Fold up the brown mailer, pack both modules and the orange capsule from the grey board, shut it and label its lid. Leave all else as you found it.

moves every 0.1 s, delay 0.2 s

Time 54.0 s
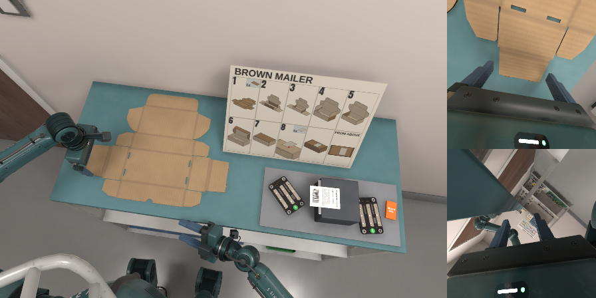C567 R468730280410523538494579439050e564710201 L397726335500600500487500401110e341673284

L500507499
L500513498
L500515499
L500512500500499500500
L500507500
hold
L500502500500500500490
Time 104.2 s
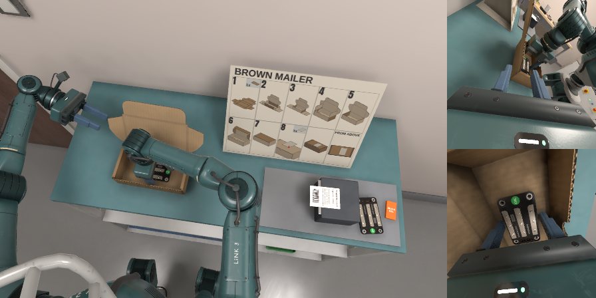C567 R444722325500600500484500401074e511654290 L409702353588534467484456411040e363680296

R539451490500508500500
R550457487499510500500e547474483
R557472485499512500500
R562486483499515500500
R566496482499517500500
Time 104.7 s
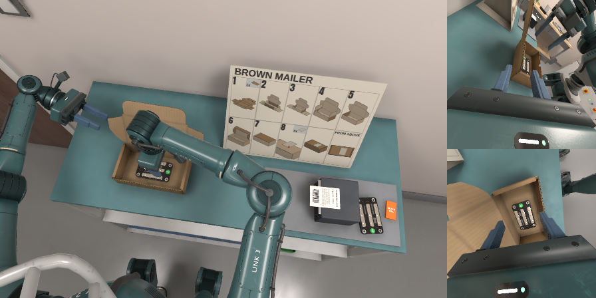C567 R465694320500600500470500405074e531640283 L409702353588534467484456411040e363680296

R568501482499518499500
R569504482499518499500
R568505482500518499500e548505458
R569503482500518500500e544505454
R568501482499517500500
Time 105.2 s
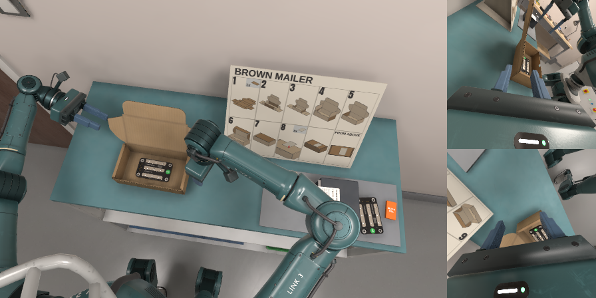C567 R499694312500600500442500418074e559642265 L409702353588534467484456411040e363680296

R567501482499517500500
R567501482499517499500
R568501481500517499500
R568501481500517499500
R567500482499517500500
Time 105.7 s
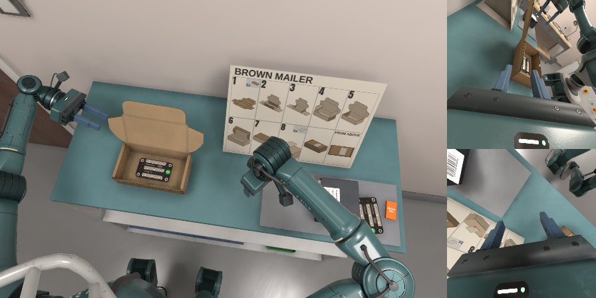C567 R531694304500600500422500437074e577648241 L409702353588534467484456411040e363680296

R567499483499516500500
R567498483500516499500
R567498482500516499500
R567498482500515499500
R567499482499515499500
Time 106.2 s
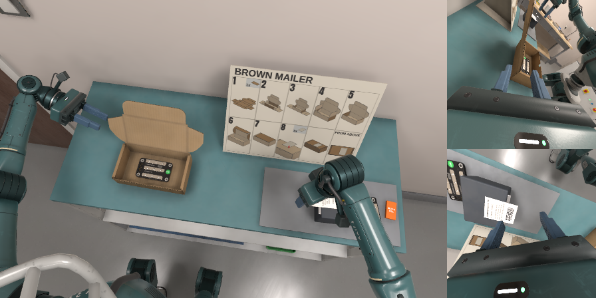C567 R566694295500600500407500463074e582654221 L409702353588534467484456411040e363680296

R567498483499515499500
R566499483500515500500
R559507485500513500500
R549517487500511499500
R529532493500506499500
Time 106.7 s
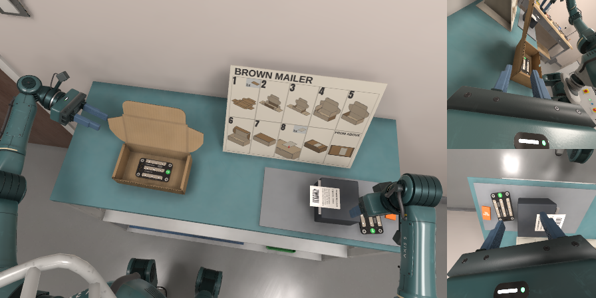C567 R600693287499600500401499489074e583657215 L409702353588534467484456411040e363680296

R511542498
R502537501500500499500
R500524502
R499511501
hold
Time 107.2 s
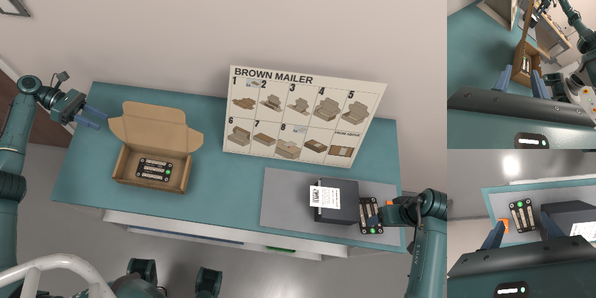C567 R611709284500600500400499497074e583659214 L409702353588534467484456411040e363680296

hold
hold
hold
R501520501500499500500
R502538501500498499500
R502540500
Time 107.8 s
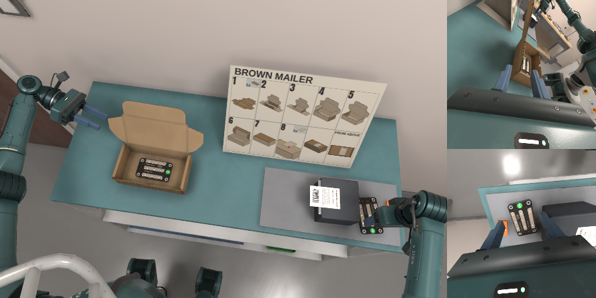C567 R611712284500600500400500497074e583659214 L409702353588534467484456411040e363680296

R501527500
R500517500
R500512500
R500507500
hold
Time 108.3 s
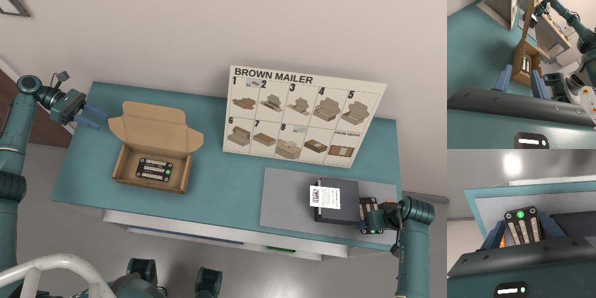C567 R611727284500600500400500495074e583661215 L409702353588534467484456411040e363680296

hold
R500500500500500500486
hold
hold
hold
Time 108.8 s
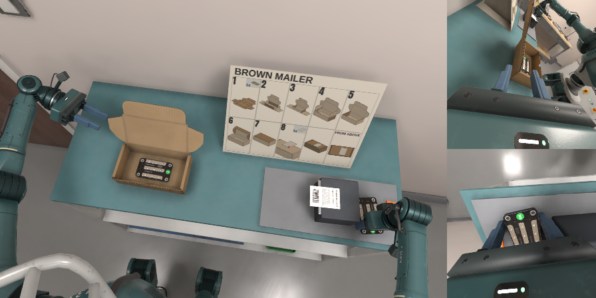C567 R611728284500600500400500495065e583661215 L409702353588534467484456411040e363680296

hold
hold
hold
R499500500
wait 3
R500493501
R500483501
R500461501
R500441500
R499431500
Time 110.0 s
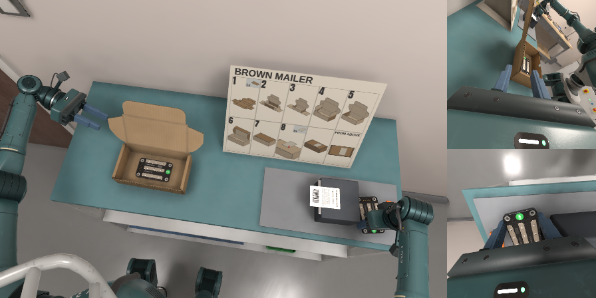C567 R611724284500600499400500495065e583660215 L409702353588534467484456411040e363680296

R496434501500499501500
R477455506500495501500
R456478512500489500500
R441494516500485500500
R435499518500484501500
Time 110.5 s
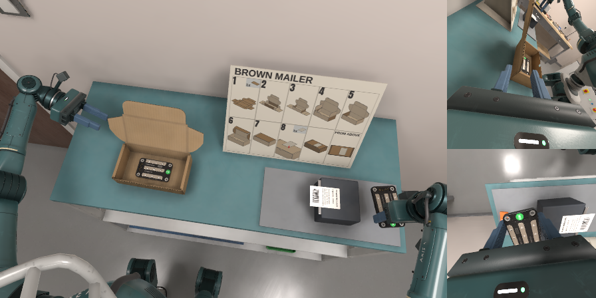C567 R602695287500600500401501488065e583657216 L409702353588534467484456411040e363680296

R432502519500484501500e499495512
R432502519500484500500e498493516
R433502519500483501500
R432502519500483501500
R432502519500483501500
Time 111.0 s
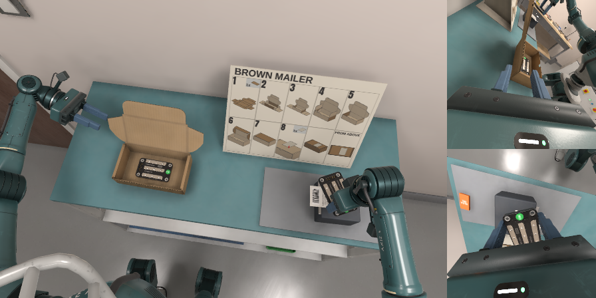C567 R572695294501600500407501463065e582655223 L409702353588534467484456411040e363680296

R432501518500483501500
R433500518500483501500e488490540
R433500518501483501500e483489544
R434499518501482500500e479490546
R433499518500482501500e474491548
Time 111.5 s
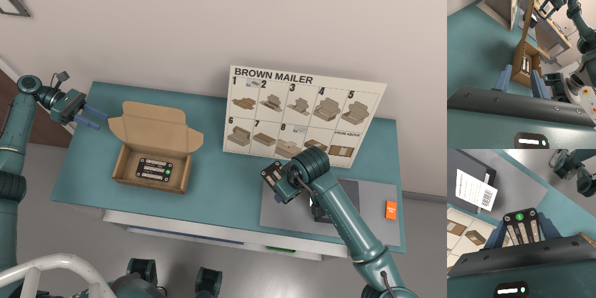C567 R537696303500600499423500437065e576651243 L409702353588534467484456411040e363680296

R433499518500482501500e469491548
R434498518500483501500
R434497518501483500500
R434496518501483500500
R434496518501482501500
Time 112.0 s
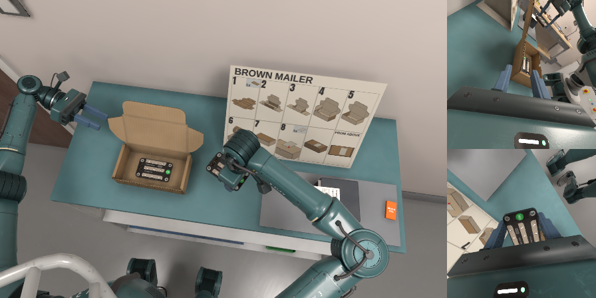C567 R502695312500600499446499416065e559647267 L409702353588534467484456411040e363680296

R435498518500482501500
R438509517500485501500
R442520516501488500500
R450527514501491500500e455511519
R459527512501493501500e463510513
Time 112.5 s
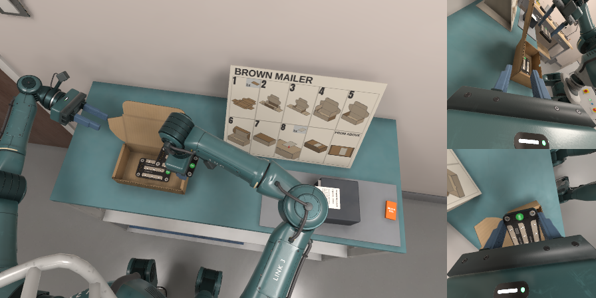C567 R466699321501600499475499403065e532648285 L409702353588534467484456411040e363680296

R471522509501495501500
R483514507501497501500
R493507504
hold
R500500500500500500500
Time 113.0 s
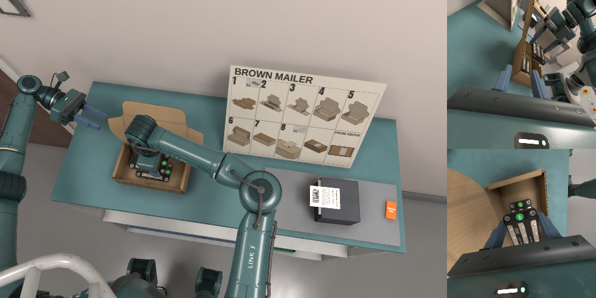C567 R452708324500600500483500401065e519652289 L409702353588534467484456411040e363680296

R501499500
hold
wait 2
R500511500
R500523500
R500531500
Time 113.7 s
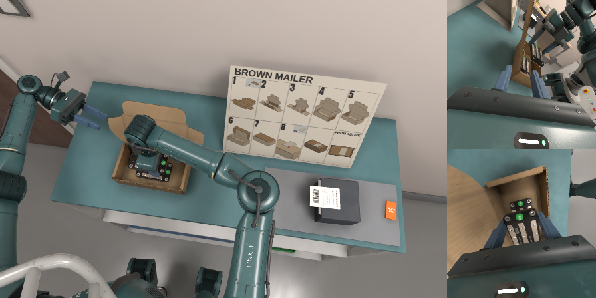C567 R452708324500600500484500401065e519653289 L409702353588534467484456411040e363680296

R500529500
R500525500
R500519500
R500513500
R500508500500499500514
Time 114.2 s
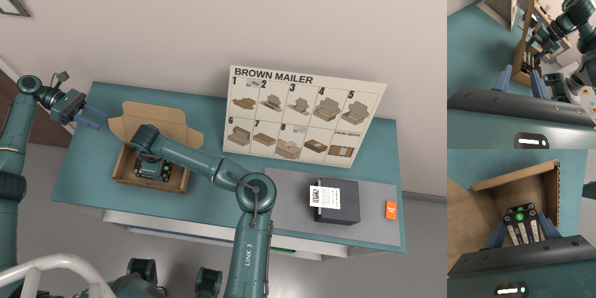C567 R452723324500600500484500401065e518660289 L409702353588534467484456411040e363680296

R500504500500499500509
hold
R500500500
hold
hold
